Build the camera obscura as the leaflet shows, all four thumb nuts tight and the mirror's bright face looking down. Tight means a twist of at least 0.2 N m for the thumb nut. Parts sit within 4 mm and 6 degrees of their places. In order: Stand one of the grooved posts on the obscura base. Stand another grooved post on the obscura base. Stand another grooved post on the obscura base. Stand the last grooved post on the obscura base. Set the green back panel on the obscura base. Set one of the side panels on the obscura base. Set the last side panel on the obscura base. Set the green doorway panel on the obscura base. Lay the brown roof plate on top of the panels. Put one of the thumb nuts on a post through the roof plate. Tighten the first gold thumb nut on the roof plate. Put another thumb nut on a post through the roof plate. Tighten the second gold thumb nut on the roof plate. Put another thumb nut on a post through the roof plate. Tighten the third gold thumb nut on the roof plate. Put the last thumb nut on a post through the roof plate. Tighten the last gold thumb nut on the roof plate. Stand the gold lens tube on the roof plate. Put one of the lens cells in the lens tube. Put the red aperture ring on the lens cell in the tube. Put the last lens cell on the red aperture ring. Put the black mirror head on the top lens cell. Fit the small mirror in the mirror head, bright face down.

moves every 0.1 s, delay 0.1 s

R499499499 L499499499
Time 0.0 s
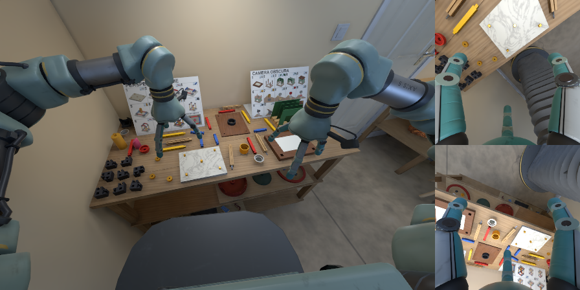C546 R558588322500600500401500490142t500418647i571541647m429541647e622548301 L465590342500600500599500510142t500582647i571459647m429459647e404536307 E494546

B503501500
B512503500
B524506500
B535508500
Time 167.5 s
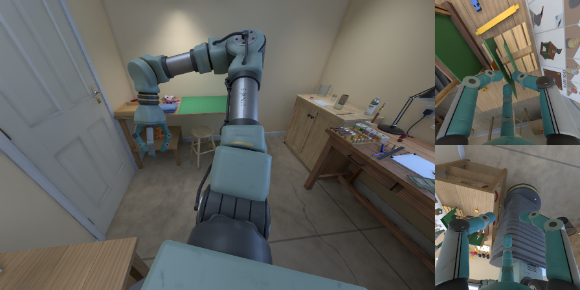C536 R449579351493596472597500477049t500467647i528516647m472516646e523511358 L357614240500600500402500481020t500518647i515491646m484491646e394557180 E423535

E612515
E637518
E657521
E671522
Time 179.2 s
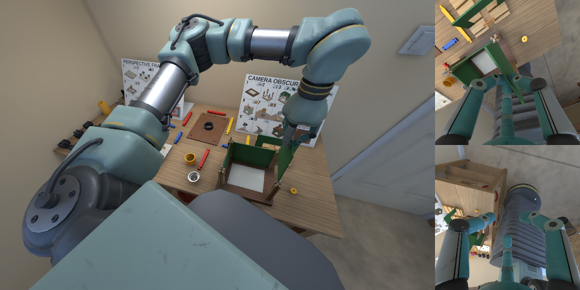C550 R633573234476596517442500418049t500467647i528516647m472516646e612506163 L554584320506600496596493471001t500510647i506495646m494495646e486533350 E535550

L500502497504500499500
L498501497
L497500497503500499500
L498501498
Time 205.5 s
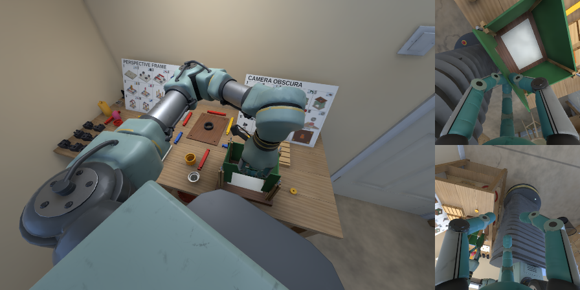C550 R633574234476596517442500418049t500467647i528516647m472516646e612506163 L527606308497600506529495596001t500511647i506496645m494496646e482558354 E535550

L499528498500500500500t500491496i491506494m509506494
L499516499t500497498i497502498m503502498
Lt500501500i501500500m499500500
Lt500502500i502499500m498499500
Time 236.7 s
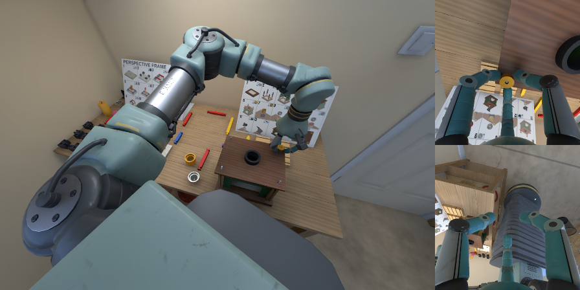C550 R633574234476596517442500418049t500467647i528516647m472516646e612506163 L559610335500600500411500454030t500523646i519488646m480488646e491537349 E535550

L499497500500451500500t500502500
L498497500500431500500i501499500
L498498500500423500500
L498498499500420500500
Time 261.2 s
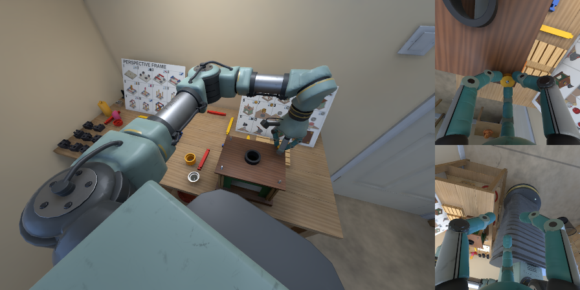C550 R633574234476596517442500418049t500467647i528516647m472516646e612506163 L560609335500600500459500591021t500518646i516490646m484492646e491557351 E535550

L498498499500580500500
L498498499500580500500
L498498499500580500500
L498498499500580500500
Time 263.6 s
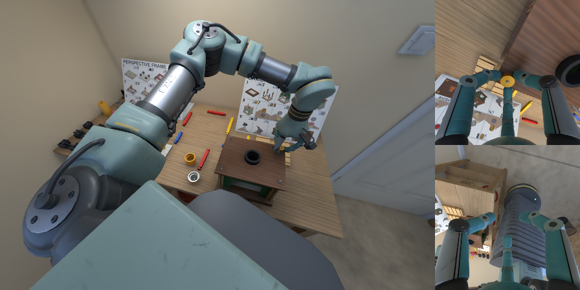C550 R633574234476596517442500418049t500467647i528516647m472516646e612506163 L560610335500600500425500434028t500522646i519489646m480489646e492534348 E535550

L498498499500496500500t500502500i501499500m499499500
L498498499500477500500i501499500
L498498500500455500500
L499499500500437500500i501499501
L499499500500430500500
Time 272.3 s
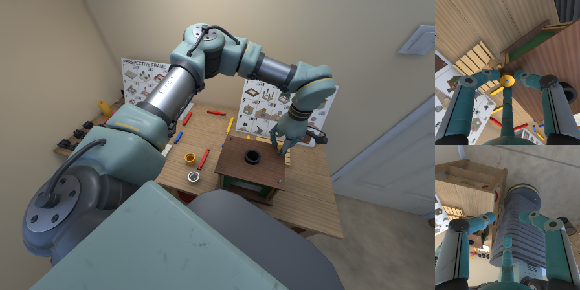C550 R633573234476596517442500418049t500467647i528516647m472516646e612505163 L560609335500600500464500407029t500522646i519488646m481489646e492536349 E535550

Lt500497501i500501500m504502500
Lt500501500i499501499m500501500
Lt500496498i491505496m506504497
Lt500491496i486508493m511507494
Lt500494498i490506496m508504496
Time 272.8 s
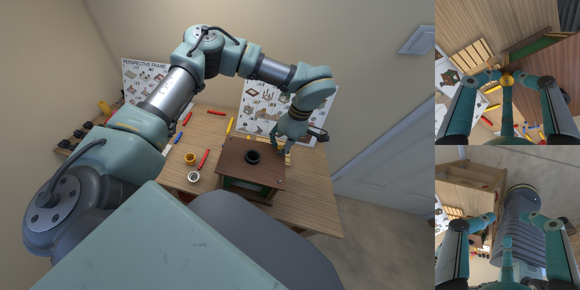C550 R633573234476596517442500418049t500467647i528516647m472516646e612505163 L560609335500600500477500403021t500519646i517490646m484491646e492536349 E535550

Lt500493497i489506495m509505495
L498499500500502499500t500492496i487507494m511506494
L498499500500513499500t500491496i486507493m512507494
L499499500500524500500
L499498500500534500500
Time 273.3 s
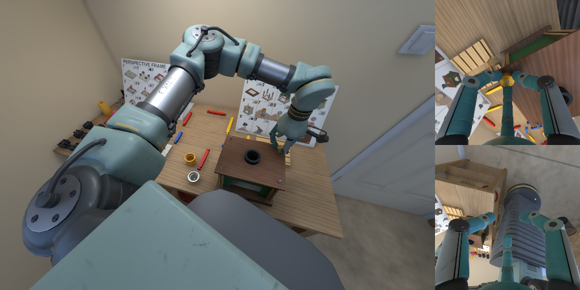C550 R633573234476596517442500418049t500467647i528516647m472516646e612505163 L560609335501600500471500404020t500518646i516490646m485492646e491536349 E535550

L499498500500538500500i487509493m512505494
L498498500500539500500
L498498499500537500500i490512493m514501494
L498498499500527500500t500491496i490514493m516500494
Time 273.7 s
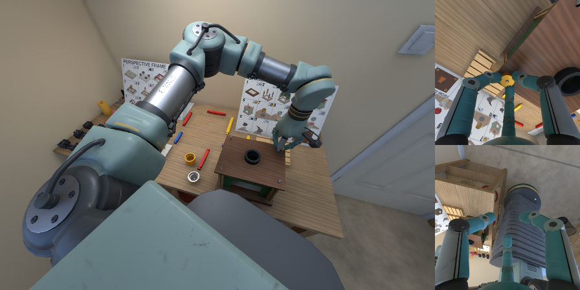C550 R633573234476596517442500418049t500467647i528516647m472516646e612505163 L560609335500600500435500424019t500517646i513487646m484496645e492535349 E535550

L499498499500516500500t500490495i489517491m518499492
Lt500489494i488519490m520499491
L499498499t500488494i488521489m521498491
Li488522489
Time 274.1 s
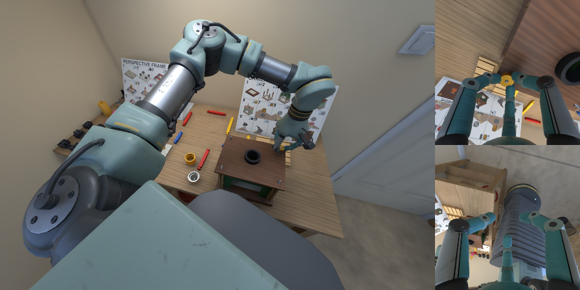C550 R633573234476596517442500418049t500467647i528516647m472516646e612505163 L560609335500600500422500437018t500517645i513486646m484497645e492534348 E535550

Lm522497491
Lt500494497i492509495m510501496
Lt500500499i499500500m500501500
Lt500502500i501499500m499499500
Lt500503500i503499500m498497500
Lt500503500i505499500m498497500
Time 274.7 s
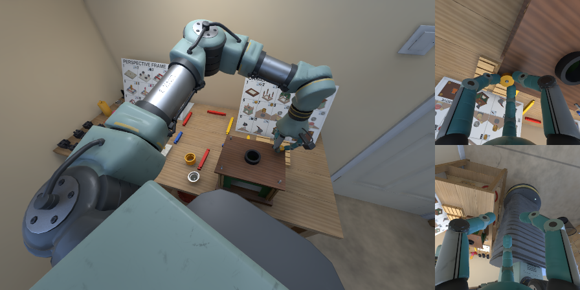C550 R633573234476596517442500418049t500467647i528516647m472516646e612505163 L560609335500600500422500438023t500519645i513484646m481498645e492534348 E535550

Lt500505500i506500500m497494500
Lt500504501i506501501m496493501
Lt500503501i505502501m498493501
L498496500t500502501i503502500
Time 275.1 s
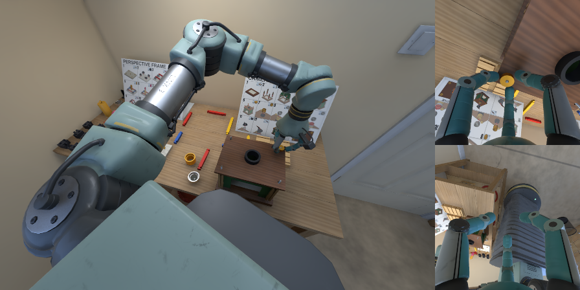C550 R633573234476596517442500418049t500467647i528516647m472516646e612505163 L560609335500600500422500438031t500523645i518485646m479492646e492534348 E535550

L498489500i502502500
L498478500
L498467500m500499500
L486464501500494498500t500502500i502499500m499498500
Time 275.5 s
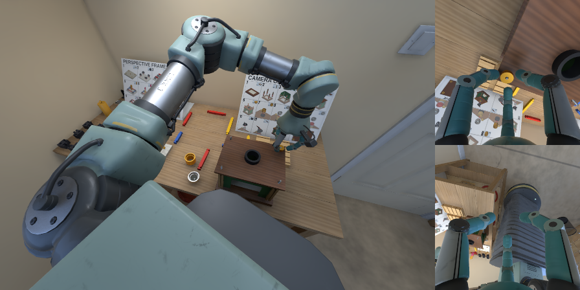C550 R633573234476596517442500418049t500467647i528516647m472516646e612505163 L560605335500600500422500438034t500525646i521487646m478488646e492532348 E535550

L465469503499484495500i502499500
L443480506497473492500
L429490509496467491500
L423498510494464491500
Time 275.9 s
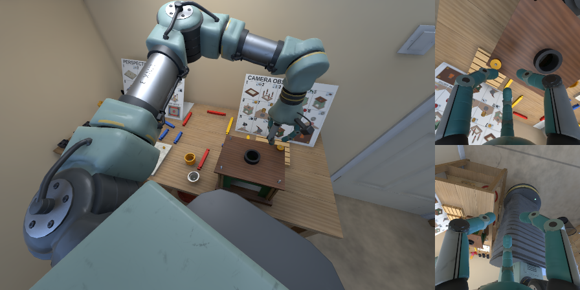C550 R633573234476596517442500418049t500467647i528516647m472516646e612505163 L549596337506600499434503425038t500527646i523486647m477486646e480527350 E535550

L423502509493464491500
L424504508492464492500
L426505506492465493500
L426506506491465494500
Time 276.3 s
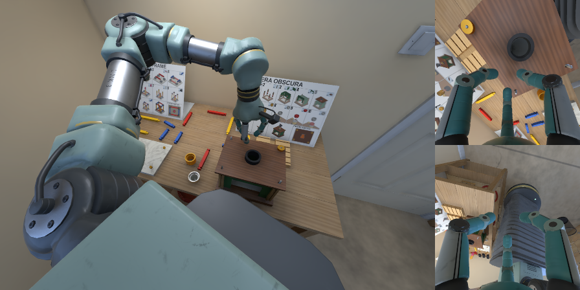C550 R633573234476596517442500418049t500467647i528516647m472516646e613506163 L528597339516599496465502406038t500527646i523486647m477486646e450532354 E535550

L425508506491466495500
L424510506490466496500
L424511506490466497500
L424512506489465498500
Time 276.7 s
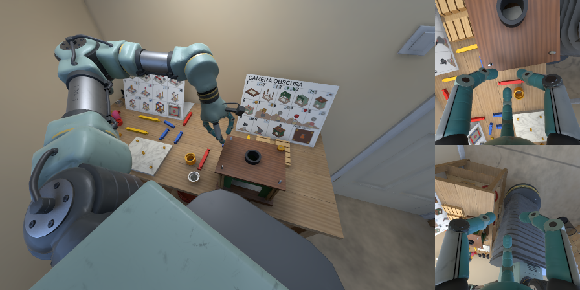C550 R633573234476596517442500418049t500467647i528516647m472516646e613506163 L501600342525597494508492401038t500527646i523486647m477486646e420541347 E535550

L424513506489465499500
L424514506489465500500
L425514505489465501500
L425513504489465502500
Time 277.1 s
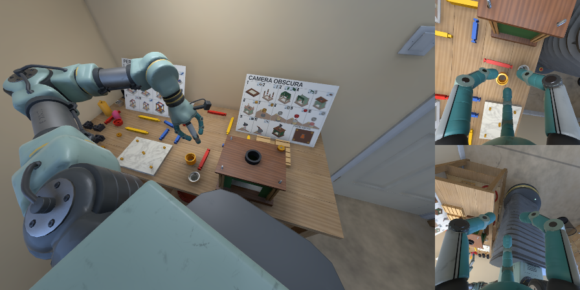C550 R633573234476596517442500418049t500467647i528516647m472516646e613506163 L477604344529595493545480413038t500527646i523486647m477486646e395552331 E535550

L425513504489465503500
L425513505490466504500e466524444
L426514506490466505500
L427515506491466506500
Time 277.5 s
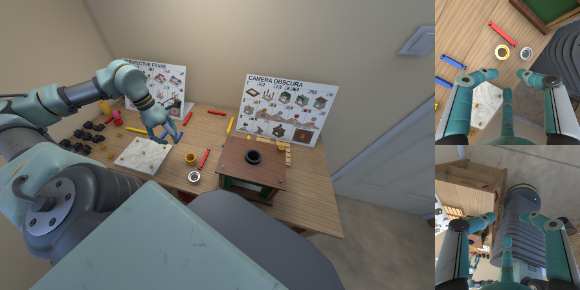C550 R633573234476596517442500418049t500467647i528516647m472516646e613506164 L453609346530595493575472440038t500527646i523486647m477486646e380560312 E535550

L427517506491466507500
L426518506492466508500
L426518507493466508500e489505467
L427518506494466509500e491504471
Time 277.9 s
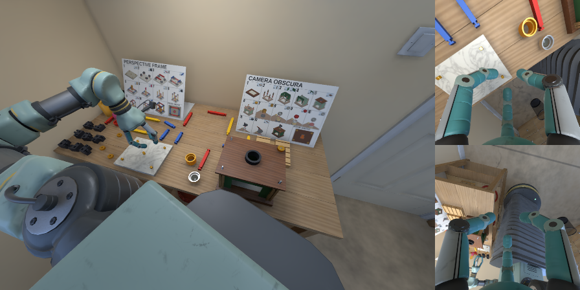C550 R634574234476596517442500418049t500467647i528516647m472516646e614506164 L429615348526596494593474475038t500527646i523486647m477486646e374565297 E535550

L427519505494465509500e493503475
L427520504495466510500e494502477
L427521504496466510500e496502482
L428522505497466511500e497502486
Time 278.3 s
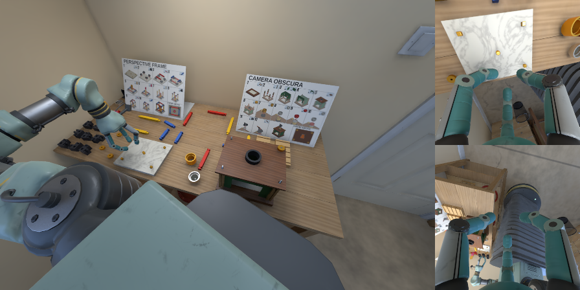C550 R634573234476596517442500418049t500467647i528516647m472516646e614506164 L405622351518598496597483514038t500527646i523486647m477486646e371565288 E535550

L430523506498466511500e499505492
L431527506499467511500
L433531506500468510500
L442532506501473509500
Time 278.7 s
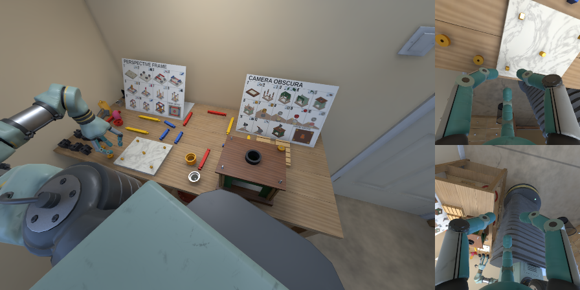C550 R634573234476596517442500418049t500467647i528516647m472516646e614506164 L382630353508600498586494550038t500527646i523486647m477486646e370567284 E535550

L456530505501480507500e503513504
L473522505501488505500
L486514503501494503500
L494506502501497502500
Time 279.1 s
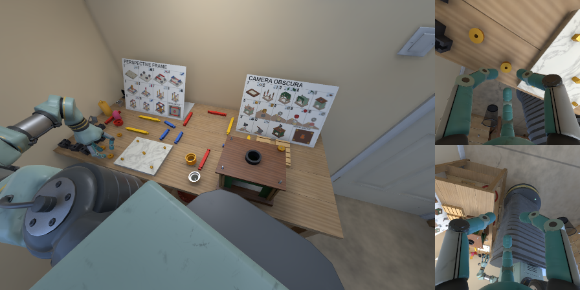C550 R634574234476596517442500418049t500467647i528516647m472516646e614506164 L368640355501600499573499568038t500527646i523486647m477486646e371571285 E535550

L498502500
hold
hold
hold
hold
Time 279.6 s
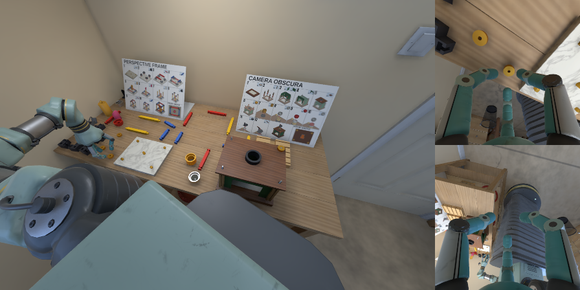C550 R634574234476596517442500418049t500467647i528516647m472516646e614506164 L367641355500600500572500569038t500527646i523486647m477486646e372572286 E535550

L501498499
L502499499
hold
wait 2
L502505499
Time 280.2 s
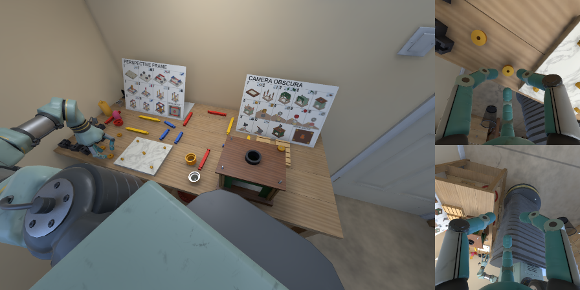C550 R634574234476596517442500418049t500467647i528516647m472516646e614506164 L368641355500600500572500569038t500527646i523486647m477486646e372572286 E535550

L503512499
L503519499
L501521499
L500518499
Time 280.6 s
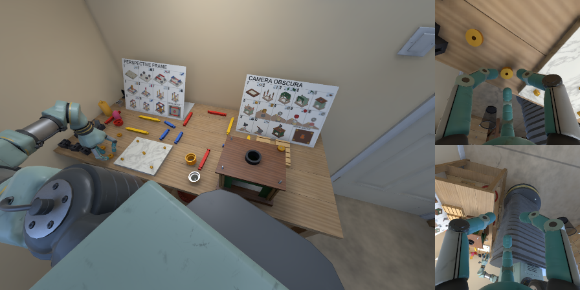C550 R634574234476596517442500418049t500467647i528516647m472516646e614506164 L369645355500600500572500569038t500527646i523486647m477486646e372573286 E535550

L500514499e502509501
L500508499e502509501
L500504499e501506500
L500501499
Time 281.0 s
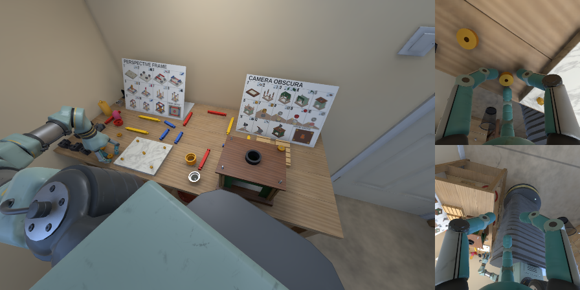C550 R634574234476596517442500418049t500467647i528516647m472516646e614506164 L369650355500600500572500569038t500527646i523486647m477486646e373575287 E535550

hold
hold
Lt500496500i497502500m503502500
Lt500489500i490506500m509506500
Lt500497499i496503499m504502499
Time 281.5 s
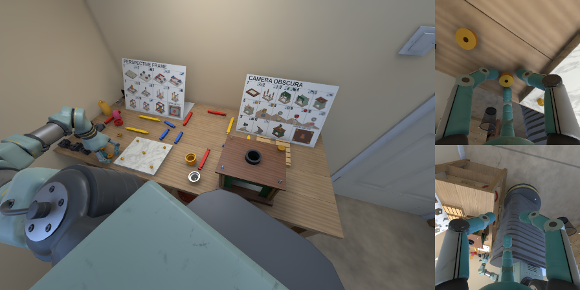C550 R634573234476596517442500418049t500467647i528516647m472516646e614506164 L369650355500600500572500569037t500526646i523486646m477487646e373576287 E535550

Lt500494497i491505496m509505496
Lt500492497i489507495m511506495
Lt500494499i494504498m506504498
L500498499t500494499i494503498m506504498
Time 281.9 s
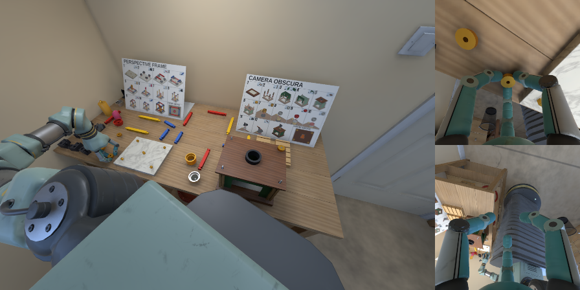C550 R634573234476596517442500418049t500467647i528516647m472516646e614506164 L369650355500600500572500569022t500520645i516491645m484491645e373576287 E535550

L500495498t500494498i493504497
L500491498m507505497
L499485499
L499479500t500493497
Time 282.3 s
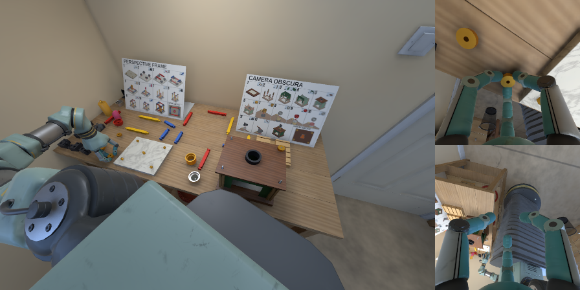C550 R634573234476596517442500418049t500467647i528516647m472516646e614506164 L369650355500600500572500569020t500519646i515491645m485491645e372576286 E535550

L500475500i492505496m508505496
L501474500
L501481499
hold
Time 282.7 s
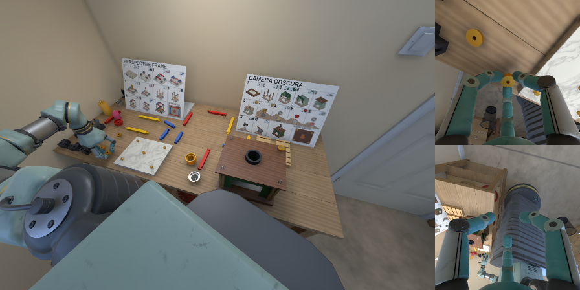C550 R634573234476596517442500418049t500467647i528516647m472516646e614506164 L368643355500600500572500569020t500519646i515491645m485491645e372572286 E535550

Lt500492497m508506496
L500498499i491506496
Lm509506496
Lt500492496
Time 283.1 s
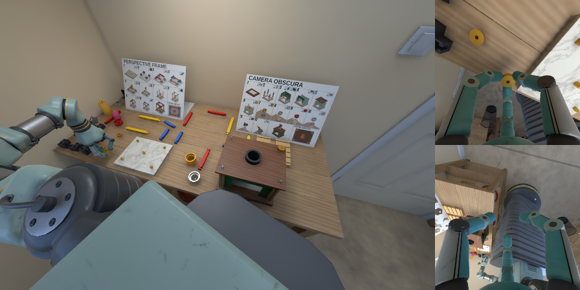C550 R634573234476596517442500418049t500467647i528516647m472516646e614506164 L369640355500600500572500569020t500518646i515491645m485491645e371571286 E535550

L504497500i491506495m509506495
L512496501t500491496i490506495e501503502
L526492503500498500500m510507495e501502503
L542488505500497500500e502502507
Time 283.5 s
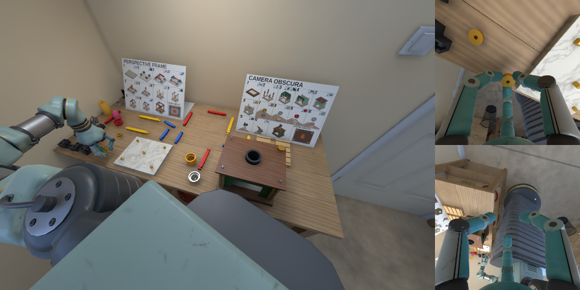C550 R634573234476596517442500418049t500467647i528516647m472516646e614506164 L370640355500600500572500569020t500518646i515491646m485491645e371571286 E535550

L555484506500495500500e503501511
L563482506500493500500
L567481505500491499500
L568479503500490499500
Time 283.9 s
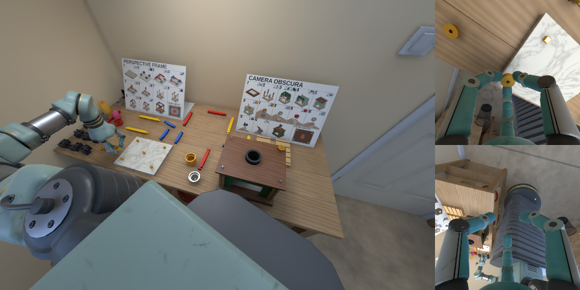C550 R634573235476596517442500418049t500467647i528516647m472516646e614506164 L385636357500600500569500573020t500518646i515491646m485491646e372571289 E535550

L569477501500489499500e508496527
L570475499500489500500e510495531
L571475498500488500500e512496534
L570475497500487500500
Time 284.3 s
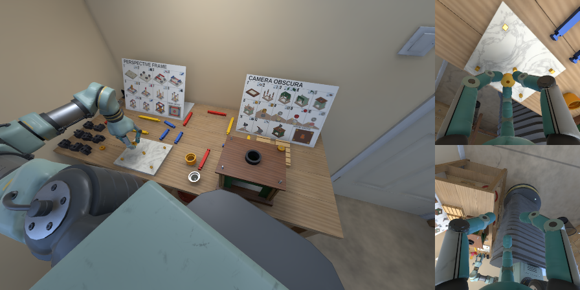C550 R634574234476596517442500418049t500467647i528516647m472516646e614506164 L407630359500600500560500580020t500518646i515491646m485491646e374570296 E535550

L569476497500486499500
L569475497500486499500
L569475496500486499500
L569476495500485499500
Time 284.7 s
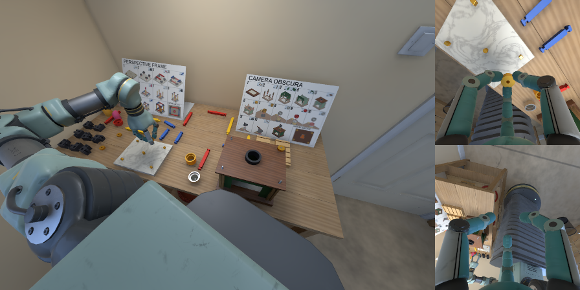C550 R634573234476596517442500418049t500467647i528516647m472516646e613506164 L427623358499600501549500587020t500518646i515491646m485491646e379566309 E535550

L569477494499484499500
L570478493499484499500
L571477492500483499500
L571476492500483500500
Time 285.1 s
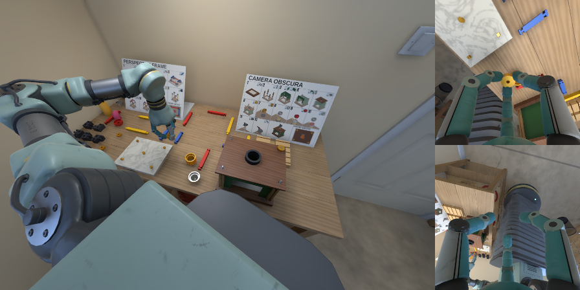C550 R633573234476596517442500418049t500467647i528516647m472516646e613506164 L453615357500600500532500595020t500518646i515491646m485491646e390555325 E535550

L570476491500482500500i491507495m509507495
L570476490500481499500
L570478489500481499500
L570479488500481499500
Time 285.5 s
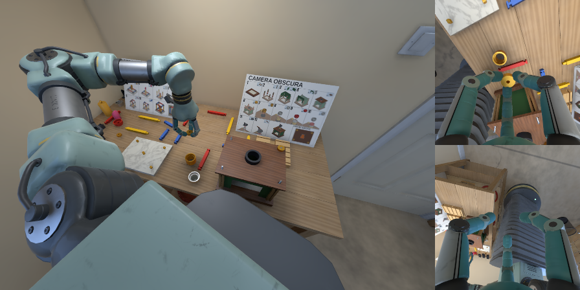C550 R633574234476596517442500418049t500467647i528516647m472516646e613506163 L475608354499600500513500599020t500519646i515491646m485491646e407543340 E535550

L569480487500481499500
L568480486500481499500e568481523
L564485487500482499500e565484518
L556494490500484499500
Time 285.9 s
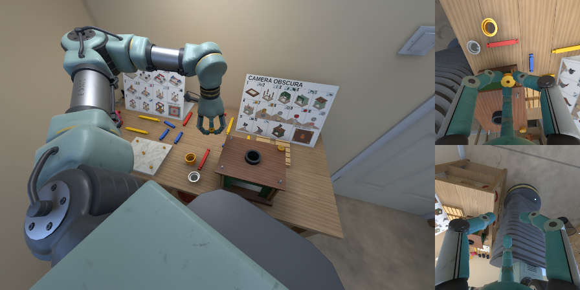C550 R633574234476596517442500418049t500467647i528516647m472516646e613506163 L495602351499600500494500600020t500519646i515491646m485491646e428536350 E535550

L541502493500488499500
L523508496
L509508499
L501507500
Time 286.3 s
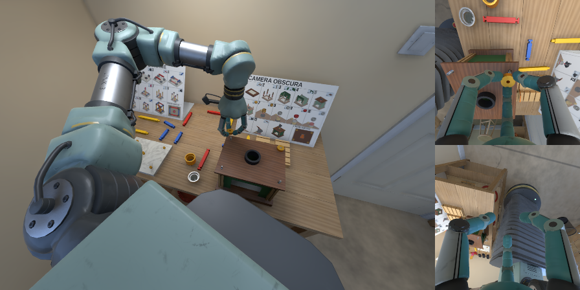C550 R633574234476596517442500418049t500467647i528516647m472516646e612506163 L513601348500600500477500597020t500519646i515491646m485491646e443534354 E535550

hold
hold
L499500500
hold
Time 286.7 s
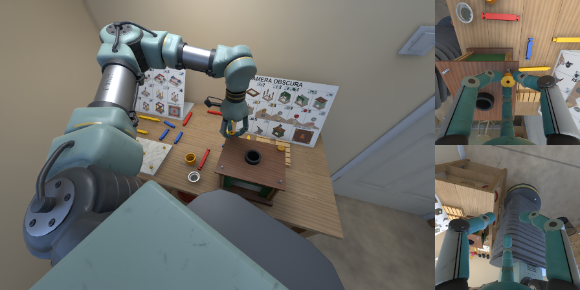C550 R633574234476596517442500418049t500467647i528516647m472516646e613506163 L514603348500600500476500597020t500519646i515491646m485491646e445536354 E535550

Lm508508495
hold
hold
hold
L498499499
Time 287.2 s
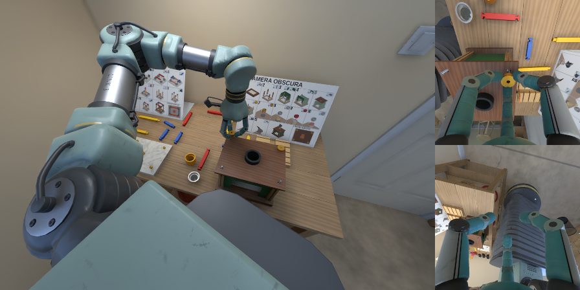C550 R633574234476596517442500418049t500467647i528516647m472516646e613506163 L514603348500600500476500597020t500519646i515491646m485491646e444536354 E535550

L497499499
hold
Li492507496
hold
hold
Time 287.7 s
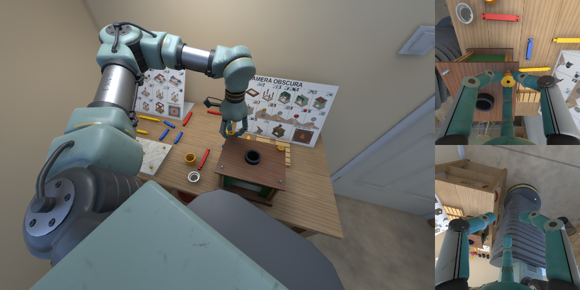C550 R633574234476596517442500418049t500467647i528516647m472516646e613506163 L514603348500600500476500597020t500519646i515491646m485491646e444536354 E535550

L499501500
L500503501499500500500
L500506501
L500507500
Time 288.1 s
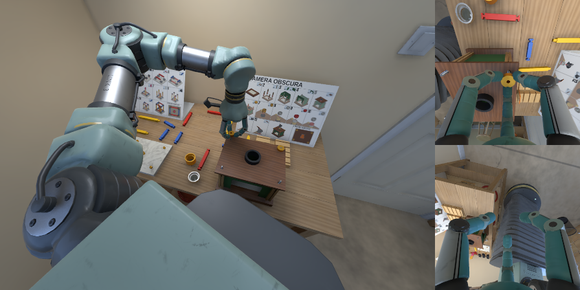C550 R633574234476596517442500418049t500467647i528516647m472516646e613506163 L514604348500600500476500597020t500519646i515491646m485491646e444536354 E535550

L499509500
L499508499
L498506499
hold
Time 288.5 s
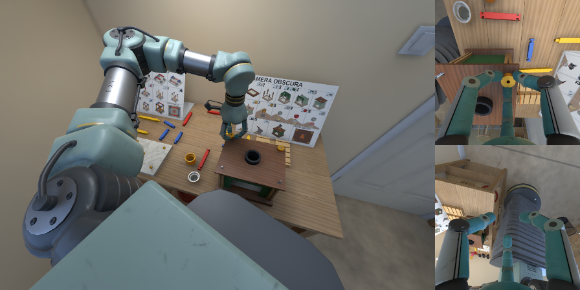C550 R633574234476596517442500418049t500467647i528516647m472516646e613506163 L514607348500600499476501597020t500519646i515491646m485491645e444538354 E535550

hold
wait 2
L499502500
L499505500500504500500
L499505500501524500500
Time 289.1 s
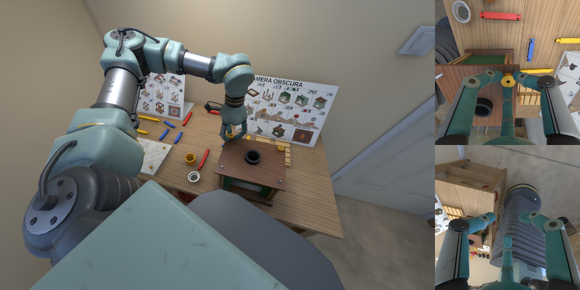C550 R633574234476596517442500418049t500467647i528516647m472516646e613506163 L514607348500600500476500597020t500519646i515491646m485492645e444538355 E535550

L499503501501548500500t500490495i493508495
L499500500501568500500
L499499500500576500500
L499499499500578500500e504488498
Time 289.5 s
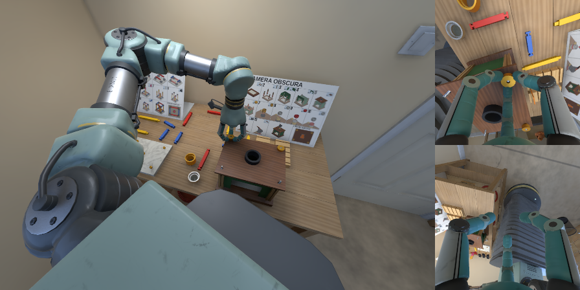C550 R633574234476596517442500418049t500467647i528516647m472516646e613506163 L514609348500600500516500599020t500519646i515491646m485492645e445538355 E535550

L499499500500579500500
L499499499500579500500
L499499500500580500500
L499499499500579500500
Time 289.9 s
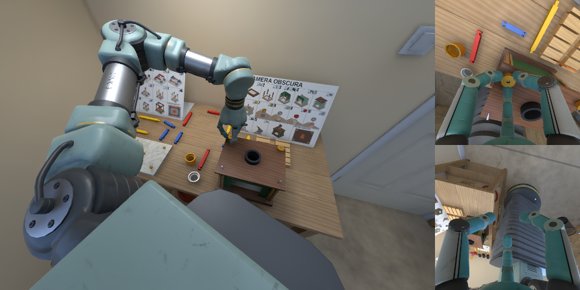C550 R633574234476596517442500418049t500467647i528516647m472516646e613506163 L514609348500600500586500551020t500519646i515492646m485492645e446534354 E535550

L499499499500579500500
L499499499500579500500e504490498
L499499499500580500500
L499499500500580500500
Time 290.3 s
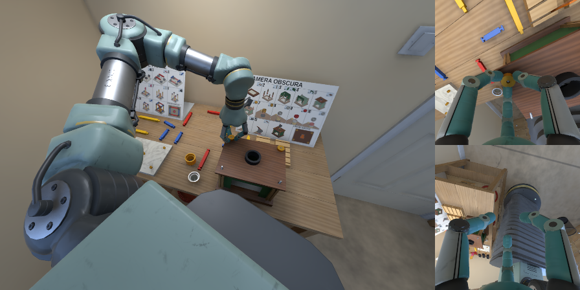C550 R633574234476596517442500418049t500467647i528516647m472516646e613506163 L514609348500600500594500466020t500519646i515492646m485492645e446532353 E535550

L499499500500579500500
L499499500500579500500
L499499500500579500500
L499499500500579500500
